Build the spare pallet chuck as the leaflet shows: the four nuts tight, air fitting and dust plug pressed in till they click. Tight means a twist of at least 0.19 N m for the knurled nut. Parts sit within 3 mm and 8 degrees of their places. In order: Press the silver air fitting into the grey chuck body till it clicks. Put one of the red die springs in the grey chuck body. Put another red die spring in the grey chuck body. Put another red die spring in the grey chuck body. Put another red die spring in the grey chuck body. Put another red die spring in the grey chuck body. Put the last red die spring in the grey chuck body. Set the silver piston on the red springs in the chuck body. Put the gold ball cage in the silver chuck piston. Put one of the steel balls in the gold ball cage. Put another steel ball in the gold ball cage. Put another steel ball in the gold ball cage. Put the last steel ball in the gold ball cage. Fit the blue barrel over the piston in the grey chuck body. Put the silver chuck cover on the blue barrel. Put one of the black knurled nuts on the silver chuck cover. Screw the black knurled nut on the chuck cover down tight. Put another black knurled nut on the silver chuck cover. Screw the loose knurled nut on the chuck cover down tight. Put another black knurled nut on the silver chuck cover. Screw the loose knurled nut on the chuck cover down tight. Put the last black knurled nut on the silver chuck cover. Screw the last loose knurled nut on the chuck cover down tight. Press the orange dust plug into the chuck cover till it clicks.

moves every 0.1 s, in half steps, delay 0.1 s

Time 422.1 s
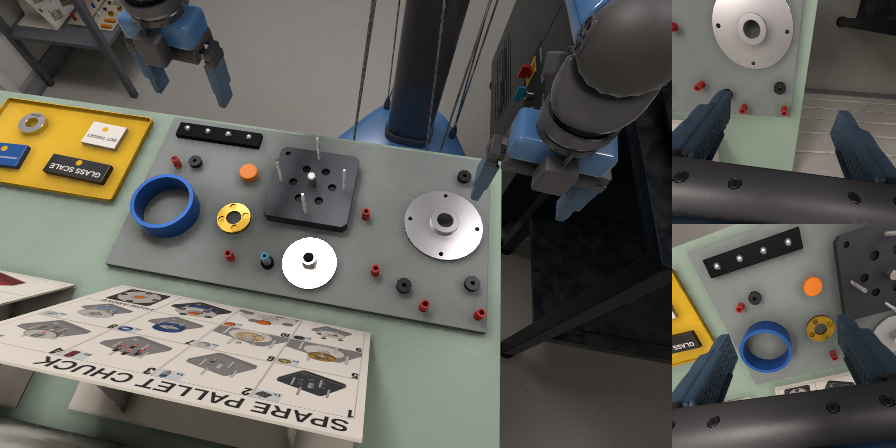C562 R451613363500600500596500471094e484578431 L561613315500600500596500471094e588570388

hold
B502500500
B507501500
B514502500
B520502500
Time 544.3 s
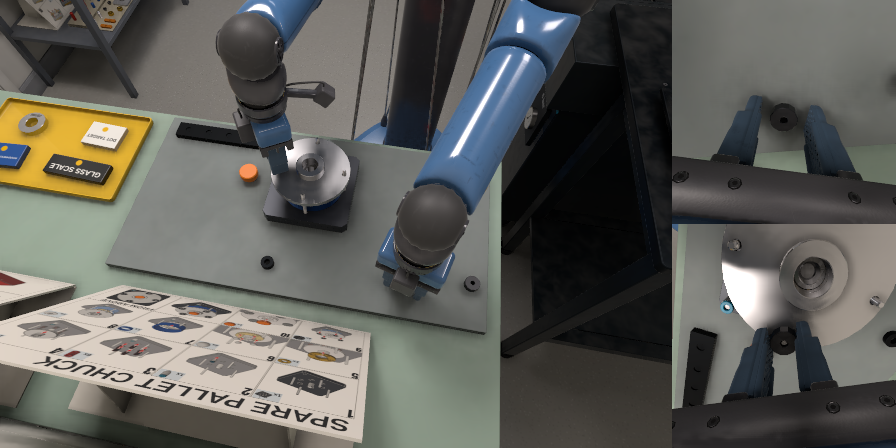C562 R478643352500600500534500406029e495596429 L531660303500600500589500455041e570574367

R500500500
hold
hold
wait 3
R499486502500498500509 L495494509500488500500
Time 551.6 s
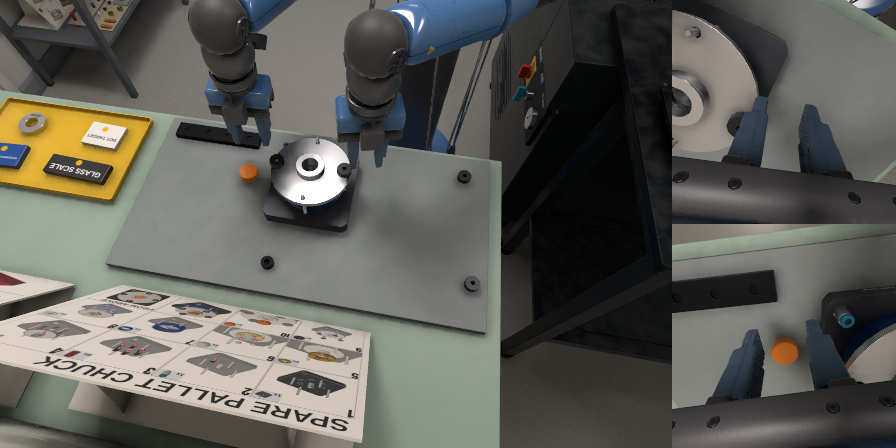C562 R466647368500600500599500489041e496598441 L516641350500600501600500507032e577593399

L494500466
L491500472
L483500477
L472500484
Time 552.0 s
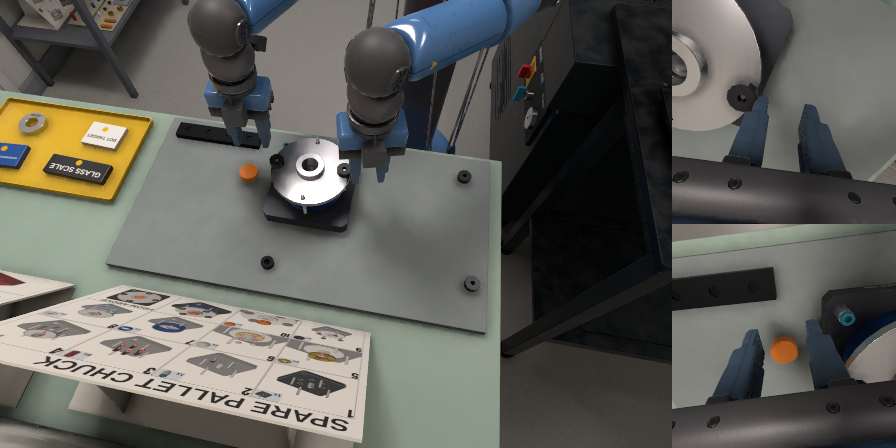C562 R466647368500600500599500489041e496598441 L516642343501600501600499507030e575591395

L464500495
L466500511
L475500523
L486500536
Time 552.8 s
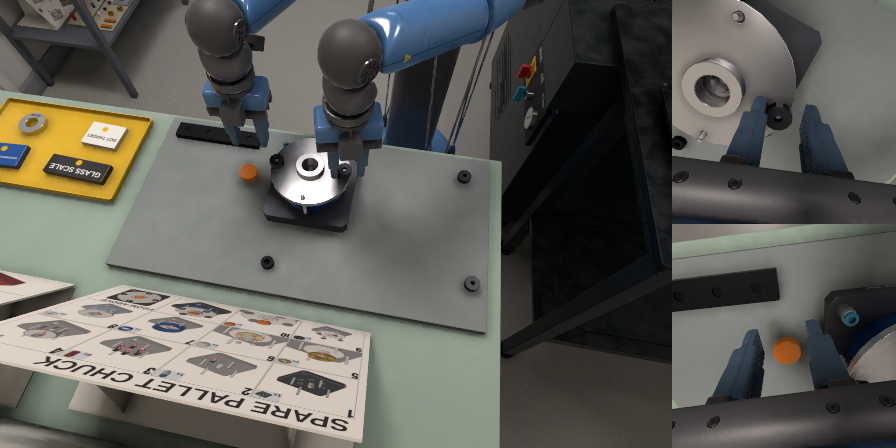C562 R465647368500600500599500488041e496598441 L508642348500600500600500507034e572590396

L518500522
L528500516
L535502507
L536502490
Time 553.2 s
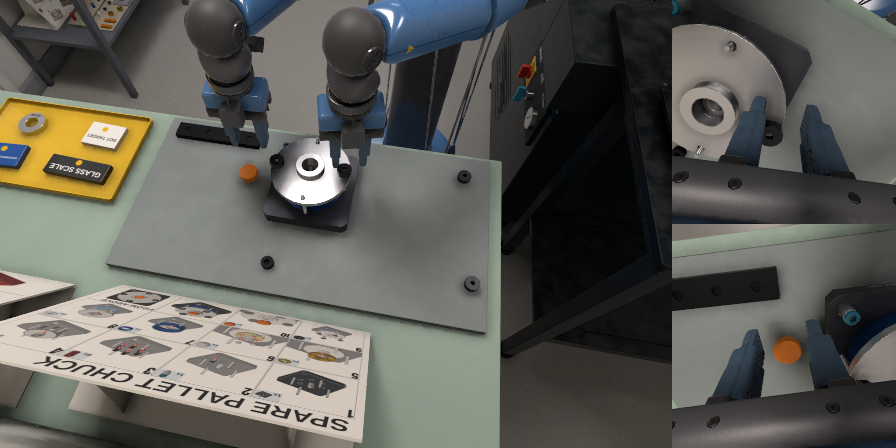C562 R465648368500600500599500488041e496598441 L510642353499600500600501506034e575592400

L527502477
L515500467
L501500462
L495500465
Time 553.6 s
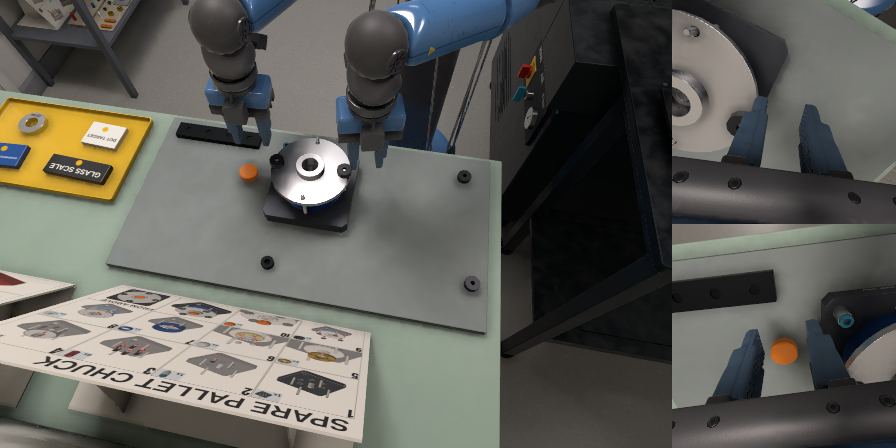C562 R466647368500600500599500489041e496598441 L516642350500600501600500507032e577593399

L495500469
L491500472
L482500476
L472500484
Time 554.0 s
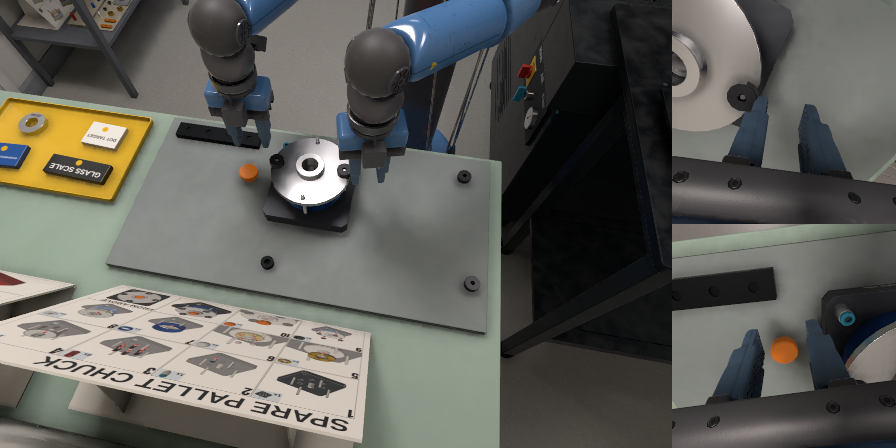C562 R466647368500600500599500489041e496598441 L516642344501600501600499507031e575591395

L465500493
L466500511
L473500523
L480500535
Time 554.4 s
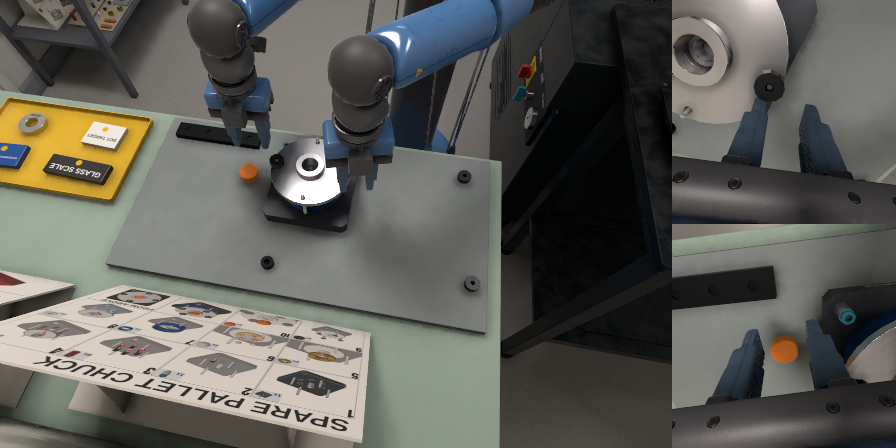C562 R465648367500600500599500489041e496598441 L511642341501600500600499508032e571589393

L486500536
L491498520
hold
hold
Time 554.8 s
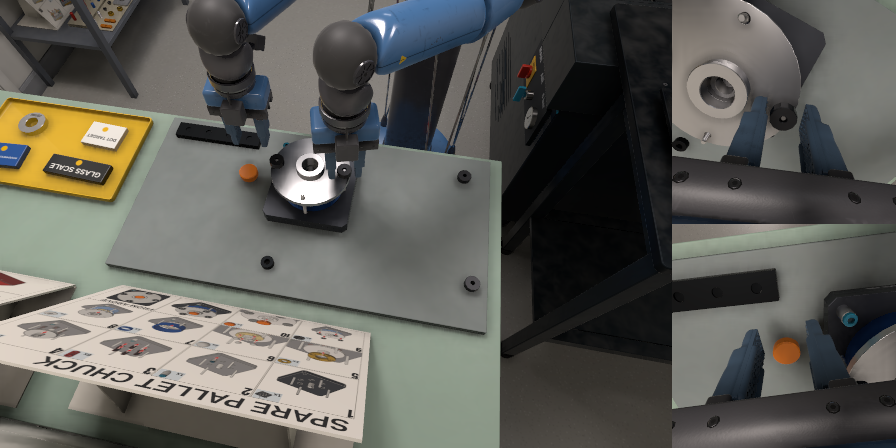C562 R465647368500600500599500489041e496598441 L507642347500600500600500507032e570589395

hold
hold
hold
L501498503500458500500
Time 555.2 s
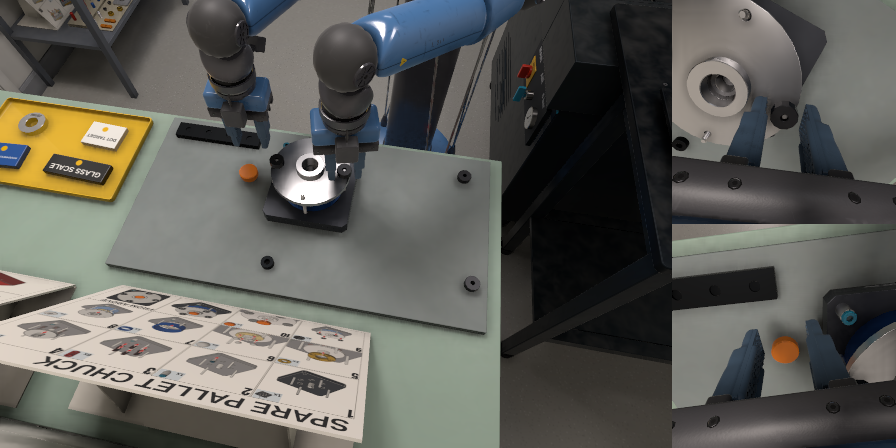C562 R465647367500600500599500489041e496598441 L507642346500600500600500507032e570589395

L501500503500414500500
L500500500500400500500
L500500500500402500500
L500500500500402500500
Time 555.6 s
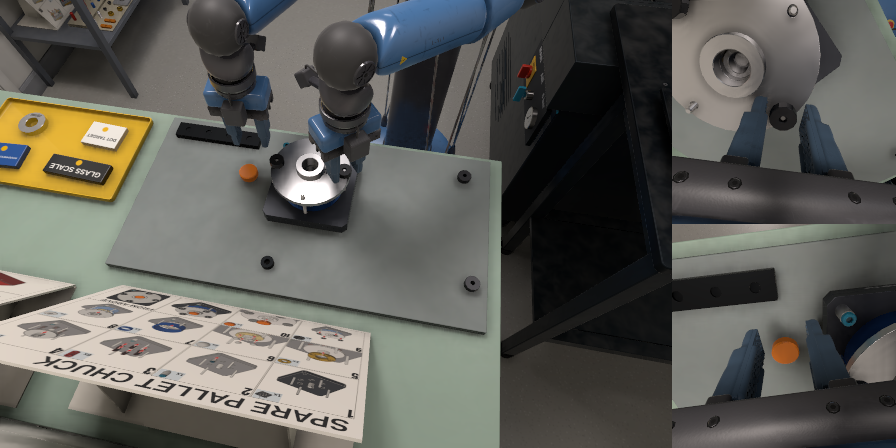C562 R465647368500600500599500489041e496598441 L507642347500600500588500548032e570589395

L500500500500400500500
L500498500500400500500
L500498500500400500500
L500500500500400500500
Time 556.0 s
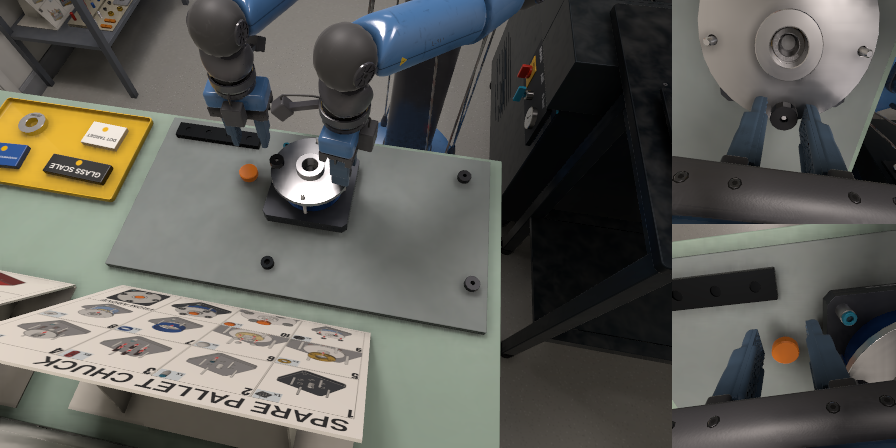C562 R465647368500600500599500489041e496598441 L507642347500600500521500598032e570589395

L500500500500408500478
L500500500500444500500
hold
L502500501500498500500
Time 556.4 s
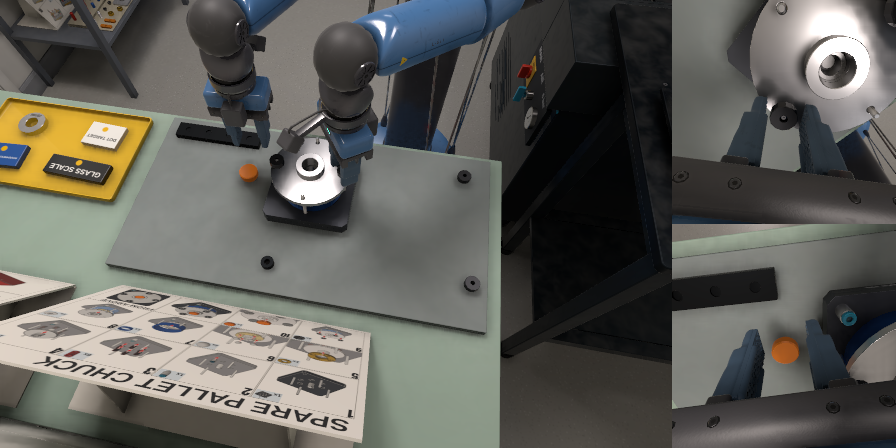C562 R465647368500600500599500489041e496598441 L507642346500600500459499591032e570589395

hold
hold
hold
hold
L501498503500546500500
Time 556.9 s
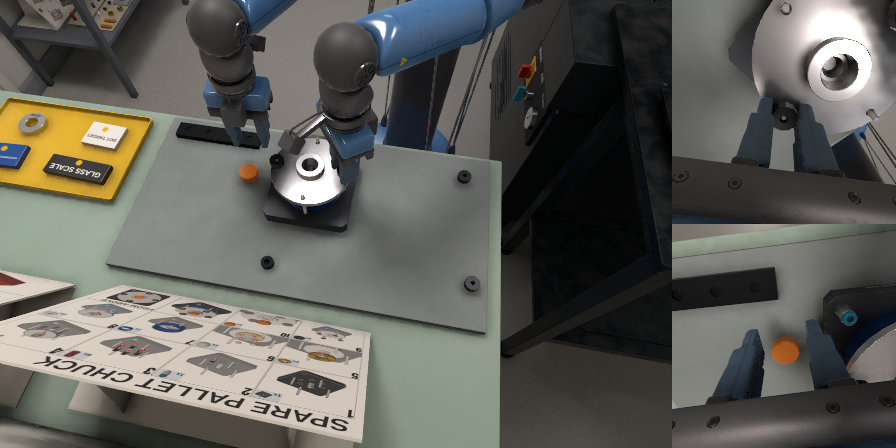C562 R465647368500600500599500489041e496598441 L507642346500600500458500591023e570589395

L501498503500592500500
L499498502500604500500
L499498502500606500500
L499498502500606500500
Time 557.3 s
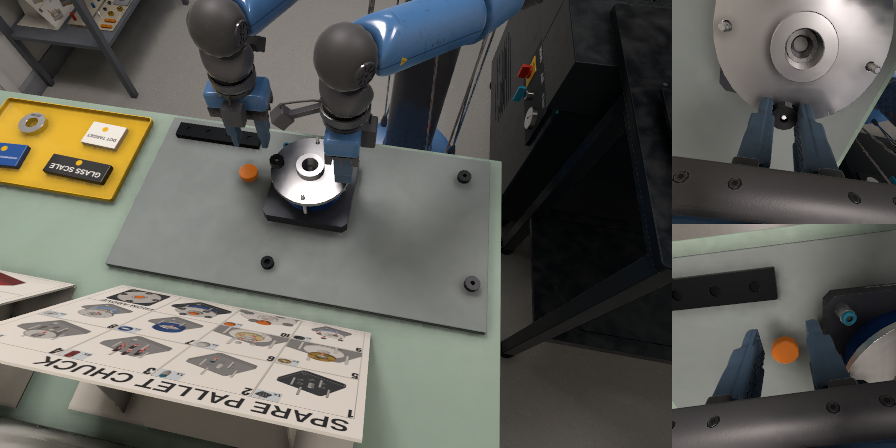C562 R465647368500600500599500489041e496598441 L507642346500600500512500599022e570589395

L499498502500606500500
L499498502499608502500
L499498502499608502500
L499498502500606500500
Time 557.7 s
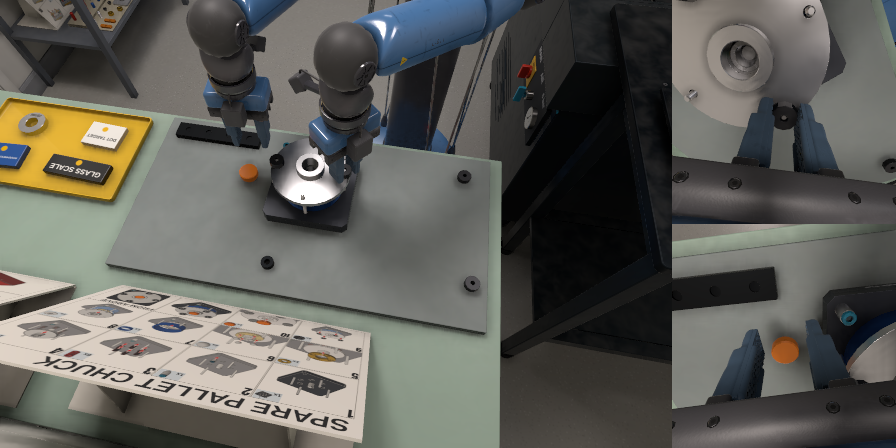C562 R465647368500600500599500489041e496598441 L507642346500600500587500550022e570589395

L499498502500606500500
L499498502500606500500
L499498502500602500500
L499498502500578500500
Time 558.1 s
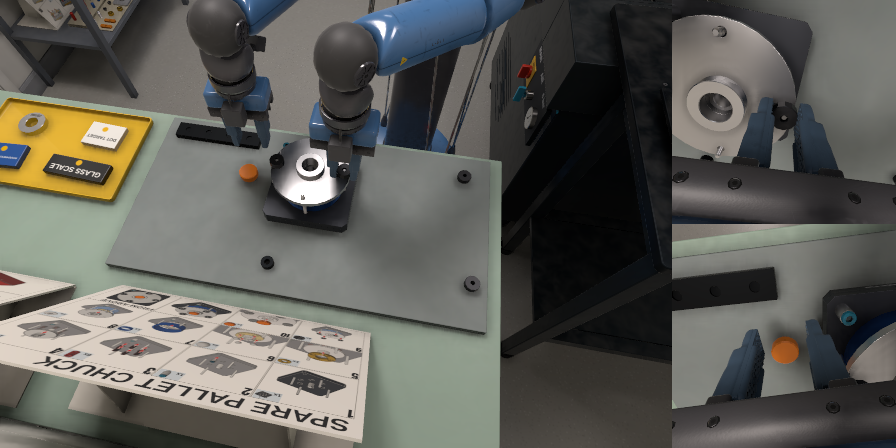C562 R465647368500600500599500489041e496598441 L507642346500600500596500472022e570589395

L500498500500550500500
L500498500500538500500
L500498500500536500500
L500500500500490500500
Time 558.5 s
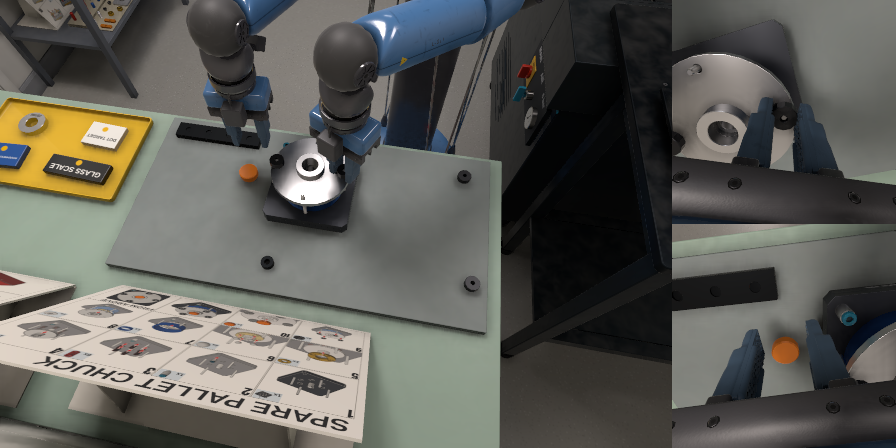C562 R465647368500600500599500489041e496598441 L507642347500600500578500437022e570589395

L500500500500474500500
hold
hold
hold
L500500500500524500500
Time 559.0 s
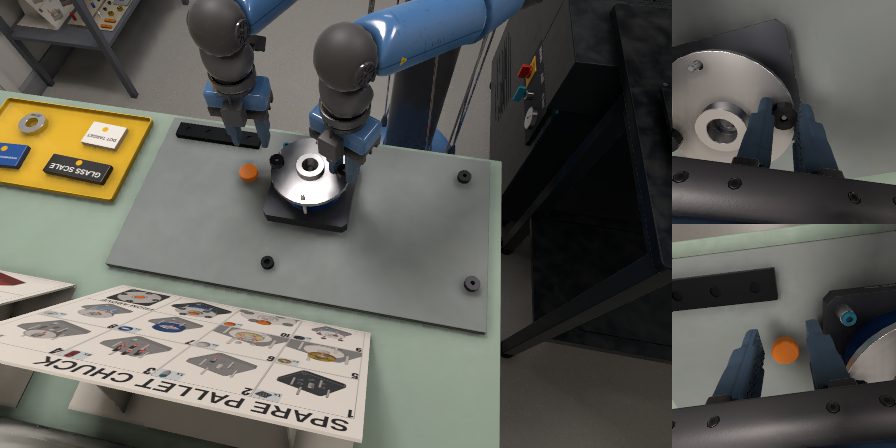C562 R465647368500600500599500489041e496598441 L507642347500600500582500443022e570589395

L500500500500550500500
L500500500500562500500
L500500500500490500500
hold
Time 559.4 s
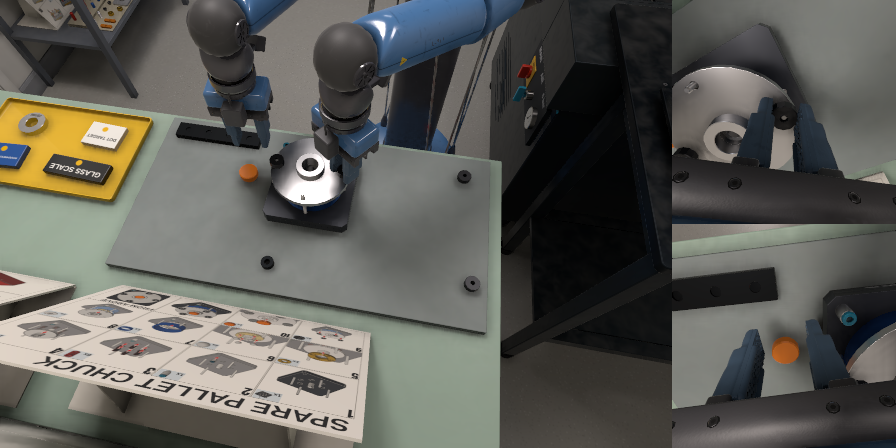C562 R465647368500600500599500489041e496598441 L507642346500600500562500421022e570589395

hold
hold
hold
L500500500500528500500
L500500500500558500500
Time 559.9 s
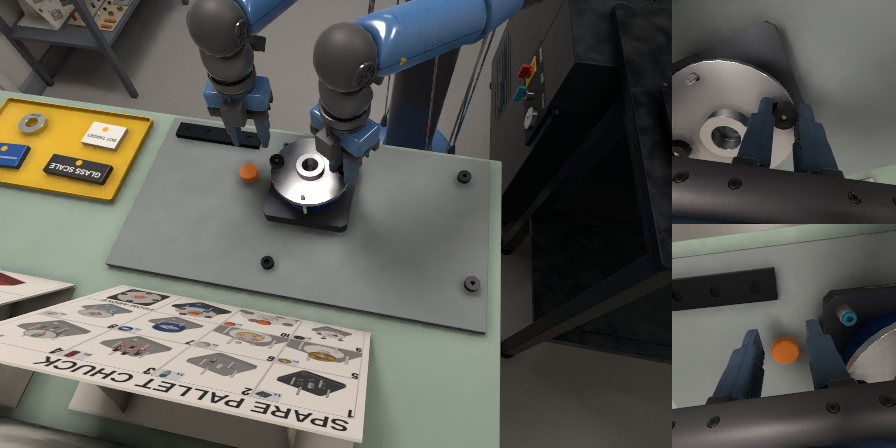C562 R465647368500600500599500489041e496598441 L507642346500600500573500432022e570589395

L502500501500570500500
L502500501500570500500
L502500501500572500500
L500500500500568500508
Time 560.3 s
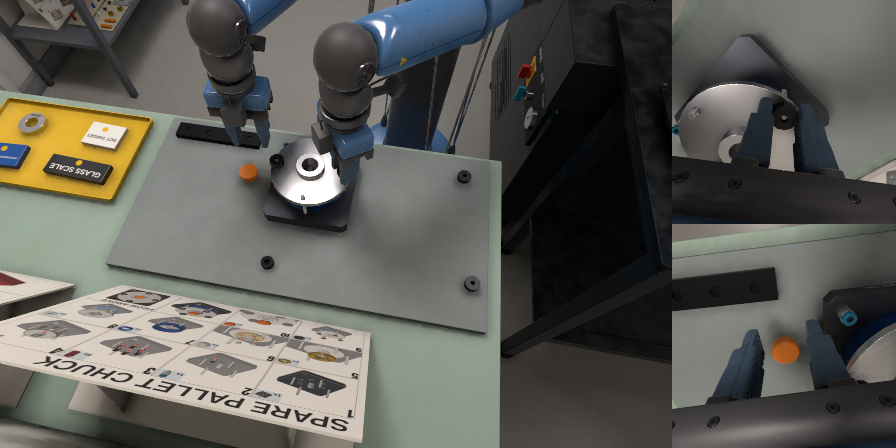C562 R465647368500600500599500489041e496598441 L507642347500600500535500406023e570589395

L500500500500542500500
hold
hold
hold
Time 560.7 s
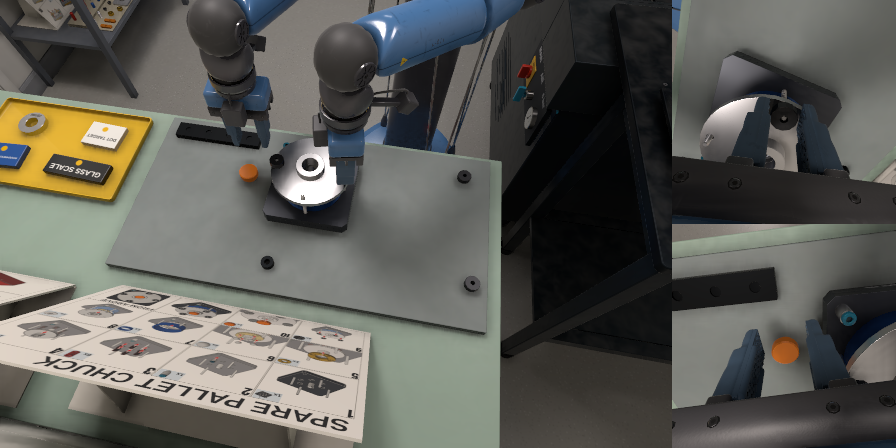C562 R465647368500600500599500489041e496598441 L507642346500600500503500400032e570589395

hold
R517478498 L504482498500500500509
R540456495 L513466494
R572454491 L538472483
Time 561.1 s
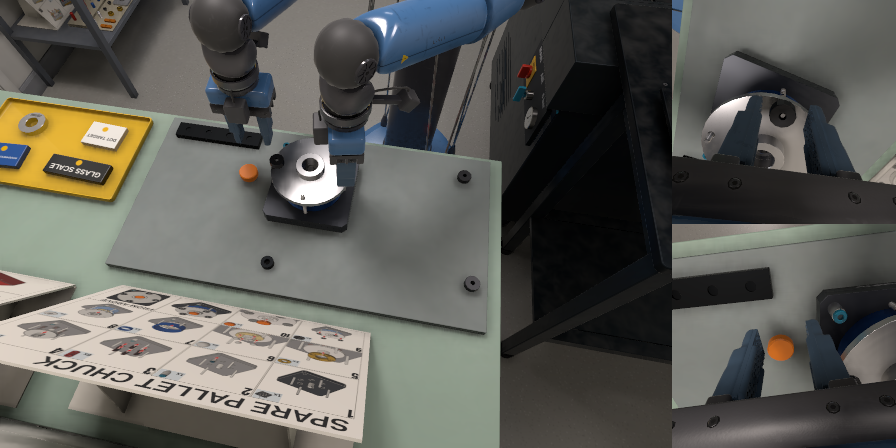C562 R467645368500600500599500489041e496598441 L507641346500600500503500400040e570589395

R599464488 L566488469
R615478485 L592496456
R620494484 L608498449500498500500
R620500484 L612500447
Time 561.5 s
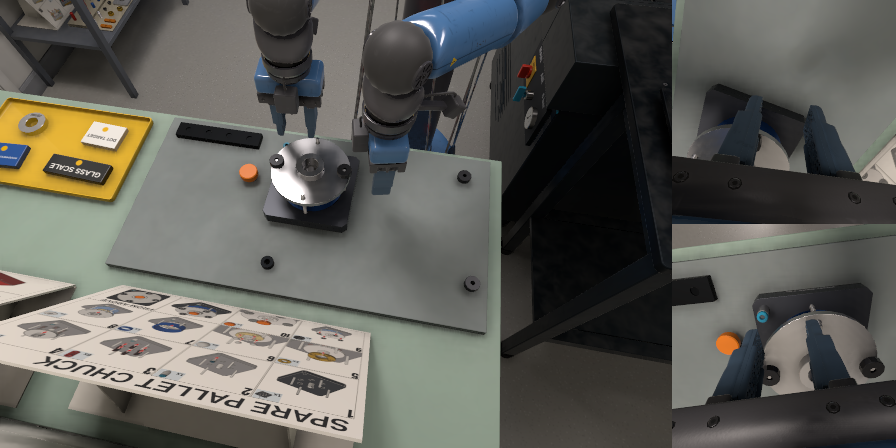C562 R490637365499600500599501489041e499598442 L524637338500600500503500400040e577591395

R617500485 L610500446
R617504485 L609498447
R620512484 L612498447
R620526484 L612496447498498499500
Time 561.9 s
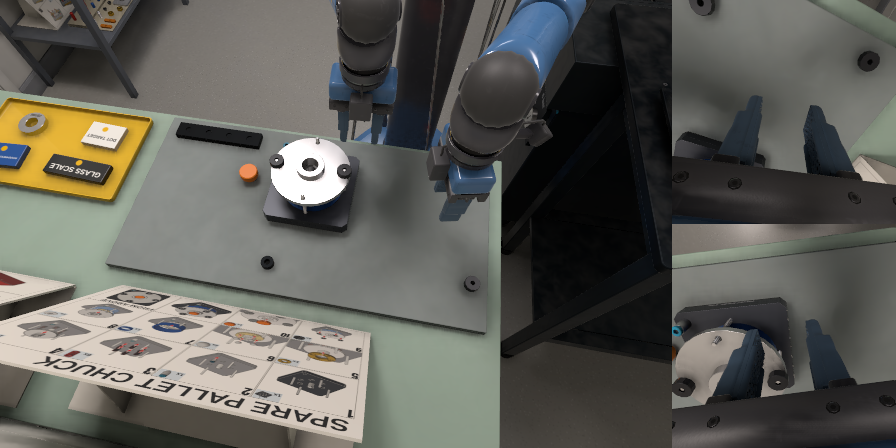C562 R517638361499600500599501489041e502598439 L549637326499600501504501400040e587594394

R622538485 L613494445
R623546483 L613494445
R618550483 L610494446
R607546486 L598494450499498497500
